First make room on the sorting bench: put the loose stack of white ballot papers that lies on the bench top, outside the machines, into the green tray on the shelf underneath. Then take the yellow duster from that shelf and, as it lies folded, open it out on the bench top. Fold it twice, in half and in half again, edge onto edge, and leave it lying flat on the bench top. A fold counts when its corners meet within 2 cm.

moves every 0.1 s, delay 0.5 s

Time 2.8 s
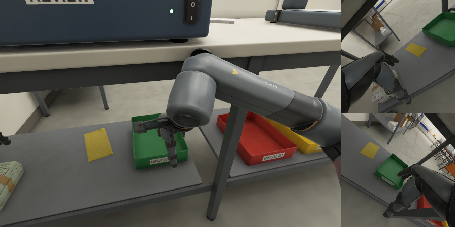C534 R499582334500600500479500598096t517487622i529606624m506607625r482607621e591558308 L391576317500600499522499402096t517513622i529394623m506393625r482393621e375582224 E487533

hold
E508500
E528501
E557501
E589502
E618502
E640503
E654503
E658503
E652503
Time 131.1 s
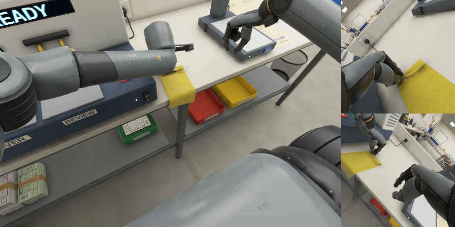C556 R555589378500600500433500574004t517532624i525561625m506544575r487540567e614560285 L491613381500600501518501402000t516462625i524449625m506450624r487459565e439543287 E472556

hold
Lr500499497
hold
hold
Lr500499499
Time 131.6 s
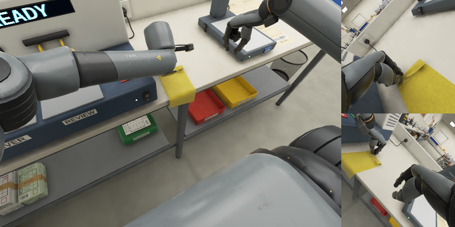C556 R555589378500600500433500574004t517532624i525561625m506544575r487540567e614560285 L491613381500600501518501402000t516462624i524448625m506451624r487459561e439543287 E472556

hold
Lr500499499
hold
hold
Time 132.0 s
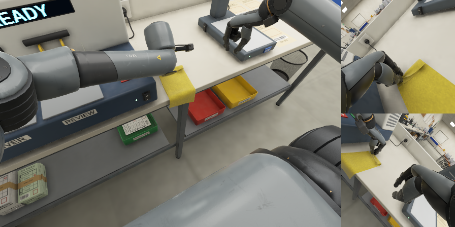C556 R555589378500600500433500574004t517532624i525561625m506544575r487540567e614560285 L491613381500600501518501402000t516462624i524448625m506451624r487458557e439543287 E472556

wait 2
L499495502
L498489504
L497486504
L497486504
L497486504
L498487504
L499492502
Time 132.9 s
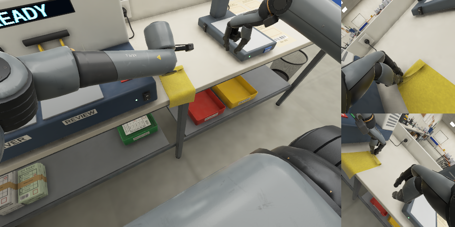C556 R555589378500600500433500574004t517532624i525561625m506544575r487540567e614560285 L491612381500600501518501402000t516462624i524448625m506451624r486457556e439543287 E472556

hold
hold
hold
hold
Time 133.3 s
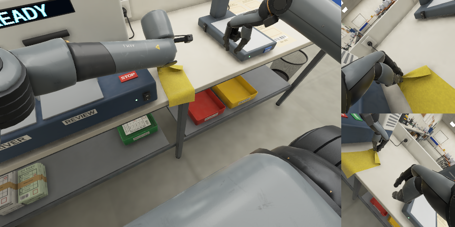C556 R555589378500600500433500574004t517532624i525561625m506544575r487540567e614560285 L490606383500600501518501402000t516462624i524448625m506451624r486457556e439541287 E472556

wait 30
L500490499
L501481498
L501477498
L500478498
L500478498e499485498
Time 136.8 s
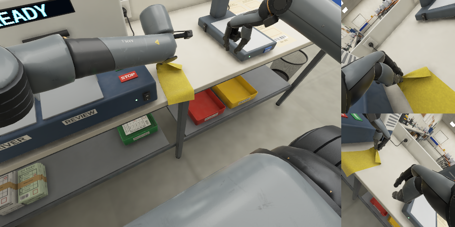C556 R555589378500600500433500574004t517532624i525561625m506544575r487540567e614560285 L490604383500600501518501402000t516461624i524448625m506451624r486457556e439540287 E472556

L501478498
L501477498
L501479497
L500487498
